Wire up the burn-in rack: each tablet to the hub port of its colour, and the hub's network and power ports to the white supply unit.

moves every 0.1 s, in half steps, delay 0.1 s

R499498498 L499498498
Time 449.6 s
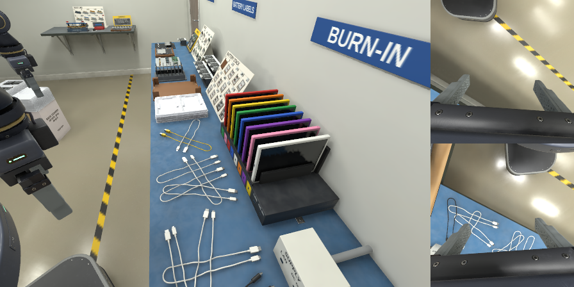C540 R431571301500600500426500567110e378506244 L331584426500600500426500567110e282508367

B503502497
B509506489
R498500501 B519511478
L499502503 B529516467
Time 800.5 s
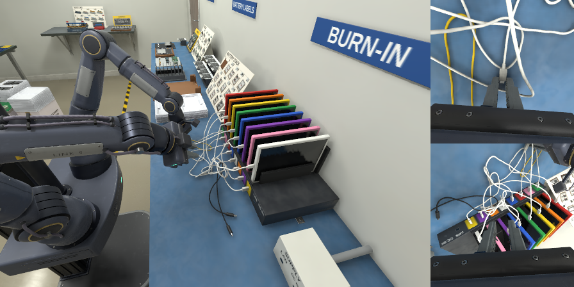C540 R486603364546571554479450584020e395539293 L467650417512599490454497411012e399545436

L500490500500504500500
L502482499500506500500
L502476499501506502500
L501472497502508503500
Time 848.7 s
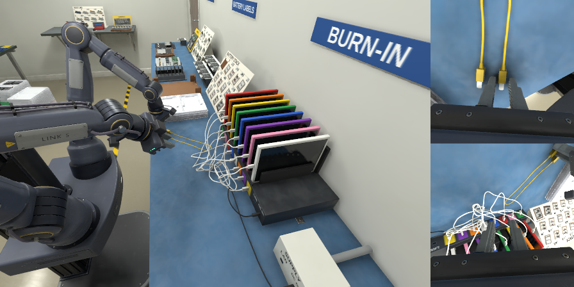C540 R464605378538575555460459582024e390539291 L435650446500600500455500410021e374544455

L499498498500500500494
hold
L497500499499500498496
L498500501
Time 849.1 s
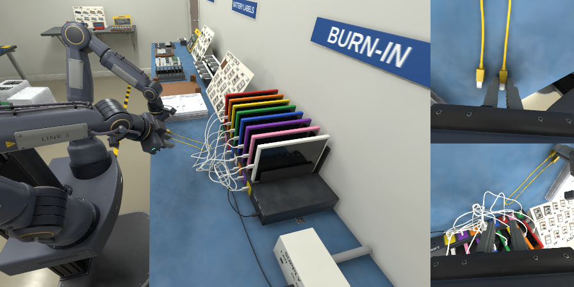C540 R464605378538575555460459582024e390539291 L435650446500600500455500410011e374544455

L498498501500500500500
hold
hold
L499494498
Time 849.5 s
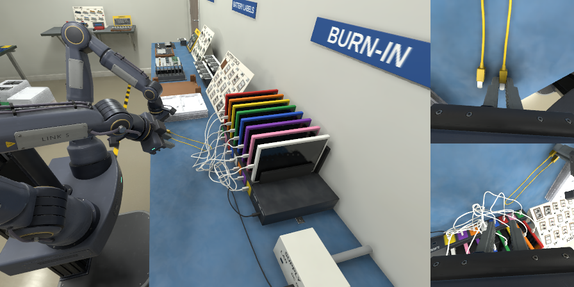C540 R464605378538575555460459582024e390539291 L435650447500600500455500410011e374544455

L499488498500502500500
L499482498500504500500
L500478496500506500500
L500474496500506500500
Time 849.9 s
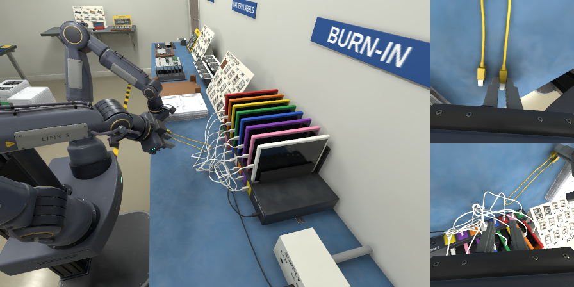C540 R464605378538575555460459582024e390539291 L435648447500600500454500411011e373543454

L501472497500508500500
L501472497500508500500
L501472494502510499500
L503472493503512498500
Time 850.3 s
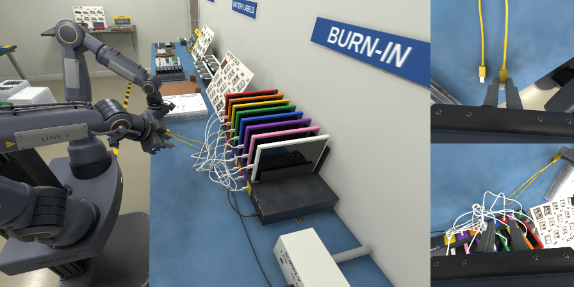C540 R464605378538575555460459582024e390539291 L436643446500600500449500414011e370542453

L506472491503516498500
L507472488505520497500
L507470488505522497500
L507468488506524494500
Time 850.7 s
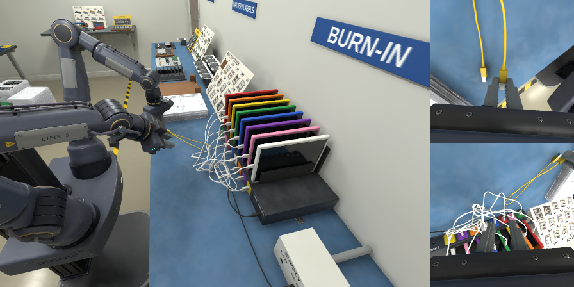C540 R464605378538575555460459582024e390539291 L437636444502600503438504422011e367541451

L509470487507524493500
L509472485507526493500
L510472486506526491500
L509472485506528491500
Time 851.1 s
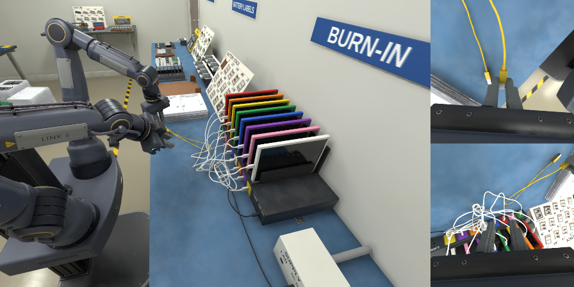C540 R464605378538575555460459582024e390539291 L439631441507600506426510433011e365540450

L509474485506528491500
L511476484506526491500
L511478481505526490500
L510478479506528487500
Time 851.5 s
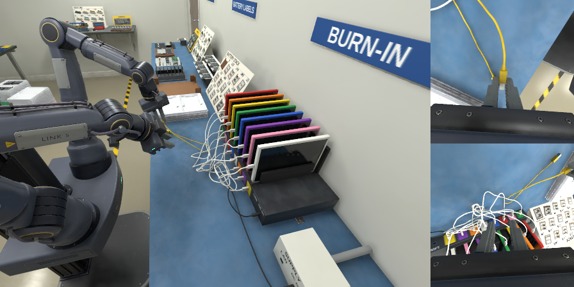C540 R464605378538575555460459582024e390539291 L442625438515598509415518450011e361540448

L509480480506528487500
L511480481505530485500
L513480480505532485500
R498500501 L514480477504530483500
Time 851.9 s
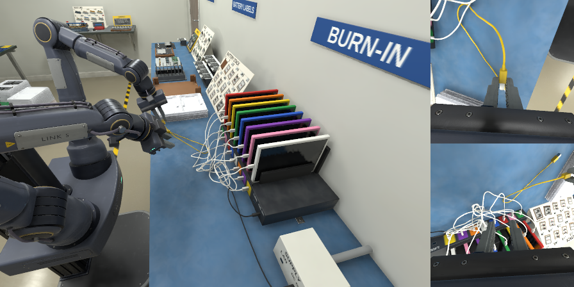C540 R464605378538575555460459582024e390539291 L445621434527596508409528470011e357539447

R498500504 L514480474503532482500
R495498508500498500500 L514480474503532482500
R495498510 L514480477500532481500
R494498513503498501500 L515482479500530481500
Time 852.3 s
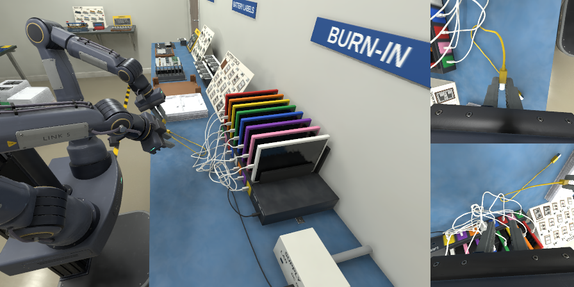C540 R464605379537575555460459582024e391539291 L448617429540591503409540493011e352539445

R493498514503496501500 L515484479500530481500
R492500517503496501500 L514488474498532482500
R492500522503496501500 L513488475496530483500
R492498524504496502500 L512488478495530484500
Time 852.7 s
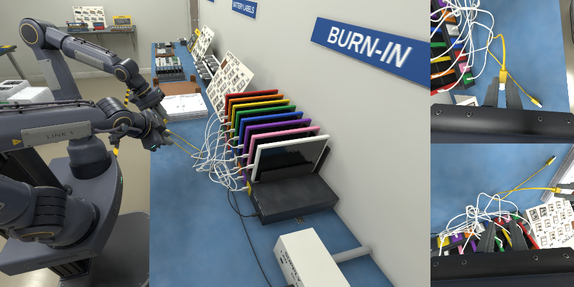C540 R463605382536574557458458581024e393539292 L451614424552585492416552513011e348539444

R492496524504496502500 L513488480495530484500
R492498522503496501500 L515490479494528483500
R494498523503496501500 L515492479494530483500
R492498524504496502500 L515492476494532483500
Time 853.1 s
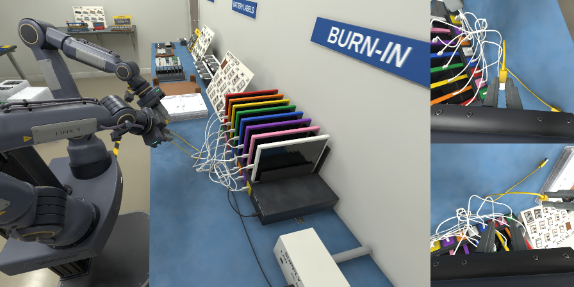C540 R461605387533573560456456578024e396539293 L455612419558578476427563528011e347539444

R493500526504494502500 L517492475491532482500
R492500524 L519494474489532483500
R491498523503496501500 L520494475489532483500
R491498523504496502500 L517494475488532484500
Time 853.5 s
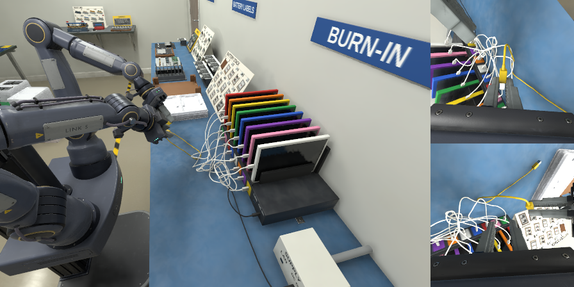C540 R460605393530572562454453576024e400539295 L458610414560568458444573539011e352539445

R492498522504496502500 L515494476489532486500
R494498520501496502500 L515494479487528487500
R493498519501496502500 L513494482488524489500
R493498514 L508494483489522490500
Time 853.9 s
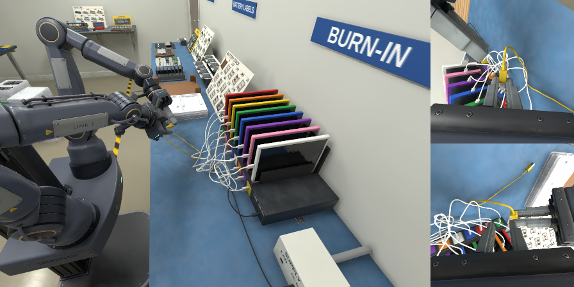C540 R459605397527571565453451574024e403539296 L462609409554558439461582543011e361539448

R495498510503498501500 L506496484493518493500
R497498507 L504498488494512494500
R498498504 L503498493496508498500
L501498497497504499500
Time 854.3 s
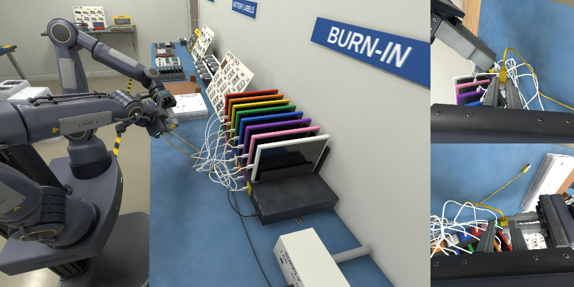C540 R458605400526571566452450572024e405540297 L464609406549551429471586542011e367540449

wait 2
L497500499
hold
R498502501
R499504503500498500500
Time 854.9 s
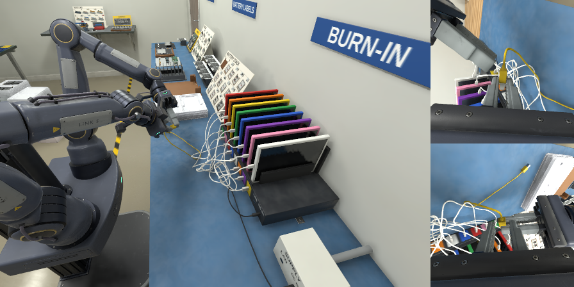C540 R458605400526571566452450572024e405540297 L465609406548550427472587541011e369541450

R502508506
R503508508
R502510511
R503512512
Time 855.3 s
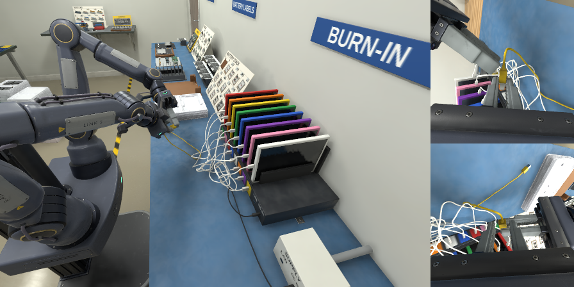C540 R459606402525571566452450572024e407540298 L465609406548550427472587541011e369541450

R503512512
R504508509
R503504508
R500504504
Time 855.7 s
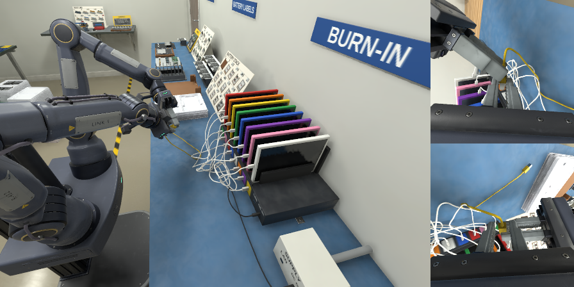C540 R460609405525571566452450572024e411540301 L465609406548550427472587541011e369541450

R499502503
hold
hold
R497500499501500502492
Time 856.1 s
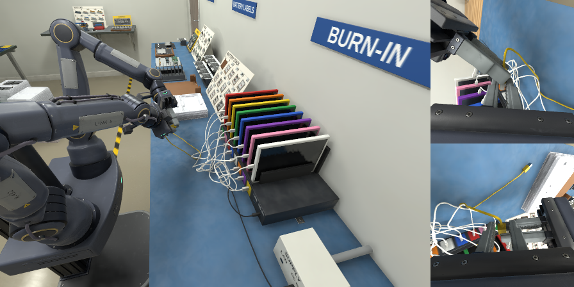C540 R460609405525571566452450572024e412540301 L465609406548550427472587541011e369541450

hold
hold
hold
R499498498499500498493
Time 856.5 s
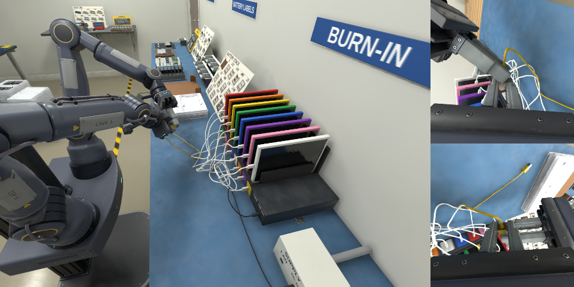C540 R460610405524571566452449572016e412540301 L465609406548550427472587541011e369541450

hold
hold
hold
R497498499502500499495
hold
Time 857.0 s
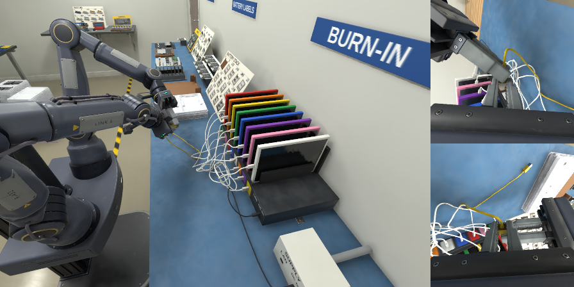C540 R460610405525571566452450572013e412540301 L465609406548549427472587541011e369541450

R497498499500500500500
hold
hold
L499500498502500499514
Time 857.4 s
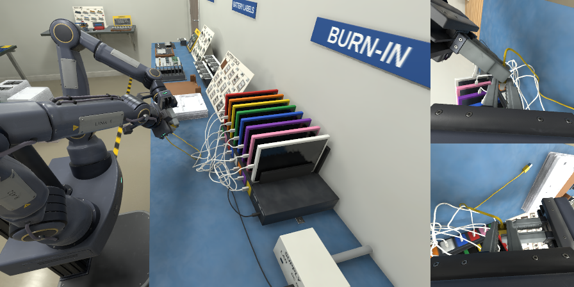C540 R460610405525571566452450572013e412540301 L465609406548550427472587541011e369541450

L499500498502500499510
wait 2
R499498498 L499498498
hold
L498496501
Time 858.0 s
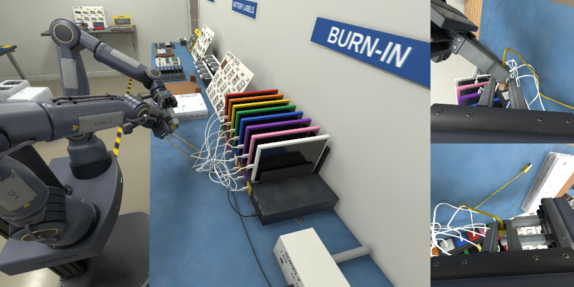C540 R460610405525571566452450572013e412540301 L465609406548550428473587542021e369541450

L492488510
L486482523
L482480531
L481484534
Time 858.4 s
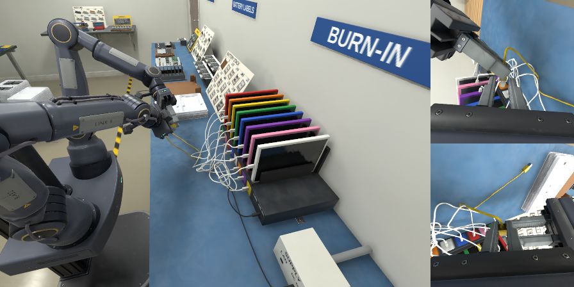C540 R460610405525571566452450572013e412540301 L463607409548550428473587542021e366540449

L484492531501496502500
L487498528505492504500
L487502525508486505500
L487502525509482506500
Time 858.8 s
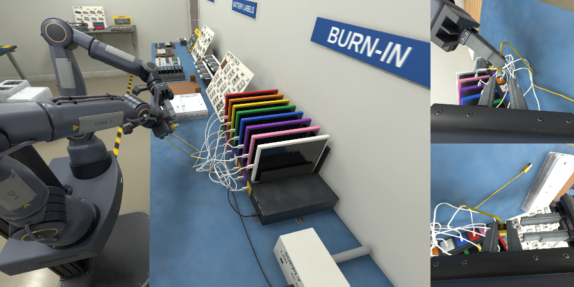C540 R460610405525571566452450572013e412540301 L460605416549552430470586542021e362540448

L487502525510478508500
L488502522511476510500
L488504522513474513500
L488506522511472514500
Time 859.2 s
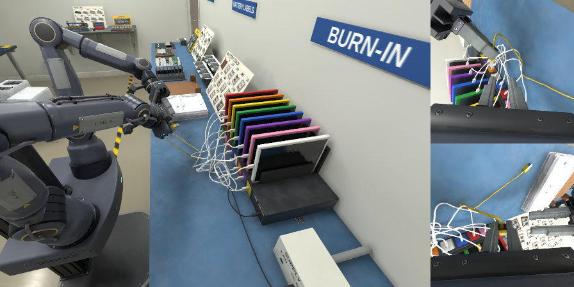C540 R460610405525571566452450572013e412540301 L458606421556559442459581542021e354539446

L488506522511470514500
L488504522511468514500
L489504519511468517500
L489506516509468518500
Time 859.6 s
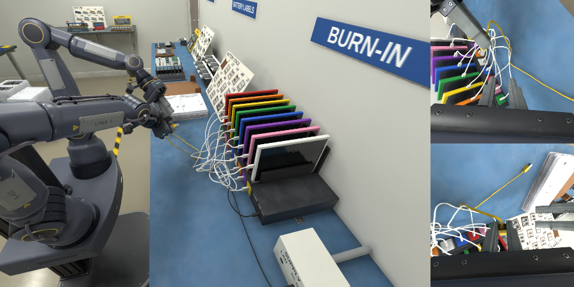C540 R460610405525571566452450572013e412540301 L456607426560570461441572538021e347539443

L490506518508468516500
L489506519508468516500
L488506522505470516500
L490506521504472514500
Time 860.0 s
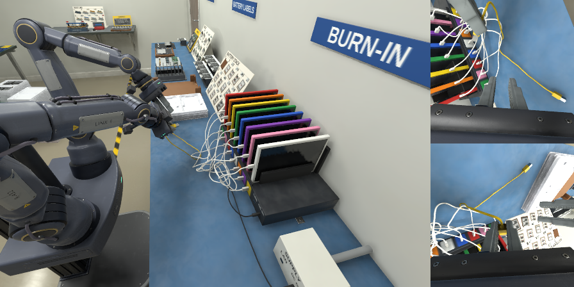C540 R460610405525571566452450572013e412540301 L454609430558579480425561526021e345539442

L489508519503474515500
L486510519503474515500
L487510520503474515500
L488510522501474513500
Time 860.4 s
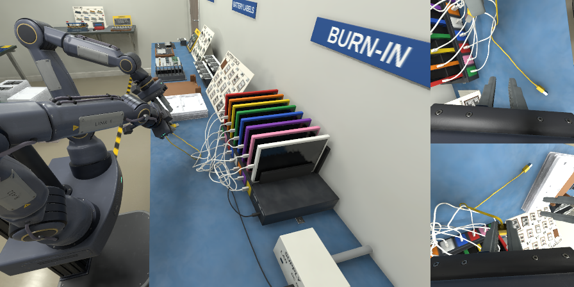C540 R460610405525571566452450572013e412540301 L452611435551586492415552512021e346539442

L488512522500474514500
L487514520500472514500
L489514519500472514500
L490514521498474516500
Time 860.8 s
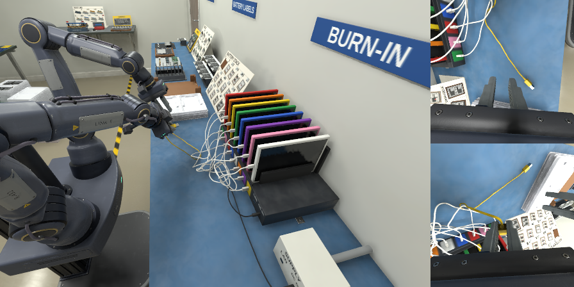C540 R460610405525571566452450572013e412540301 L449614440541591503409541491021e351539444

L490514521498474516500
L487516520497474514500
L489514519497474514500
L489516519497474514500
